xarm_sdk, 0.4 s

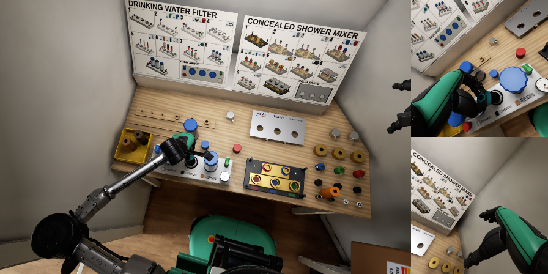R 582 -208 466, 21 0 -98, 98 0 21, 96, tips 15 -12 123, 21 106 124, 4 106 125, -13 107 122, -28 104 102. L 402 318 163, -24 -4 -97, -97 -7 24, 15, tips 16 -31 124, 24 -61 126, 7 -61 125, -10 -42 56, -22 -42 50. Base. Camera 204 191 1023, 30 9 -95, 25 -97 -1
right.set_servo_cartesian([582.4, -208.1, 466.5, 168.0, 0.2, 90.0])
right.set_gripper_position(850)
right.move_thumb(15.0, -12.0, 123.1)
right.move_index(21.1, 105.7, 124.2)
right.move_middle(4.0, 106.2, 125.3)
right.move_ring(-12.5, 106.7, 121.6)
right.move_little(-28.2, 104.4, 102.2)
left.set_servo_cartesian([402.4, 317.7, 162.8, 165.9, -1.1, -85.7])
left.set_gripper_position(132)
left.move_thumb(16.3, -31.0, 124.1)
left.move_index(24.2, -60.6, 125.5)
left.move_middle(6.6, -61.2, 124.7)
left.move_ring(-10.1, -42.3, 56.1)
left.move_little(-21.9, -41.9, 50.5)
base.move(0.0, 0.0, 0.0)

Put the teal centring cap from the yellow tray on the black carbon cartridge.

right.set_servo_cartesian([585.2, -207.8, 465.4, 168.1, 0.2, 90.0])
left.set_servo_cartesian([405.7, 316.9, 162.8, 163.3, -1.2, -85.8])
left.set_gripper_position(1)
left.move_thumb(17.1, -38.9, 122.1)
left.move_index(23.4, -56.4, 124.3)
left.move_middle(6.4, -57.4, 123.3)
left.move_ring(-10.6, -41.7, 56.8)
left.move_little(-21.5, -41.9, 50.3)
base.move(-0.2, 0.1, 0.0)
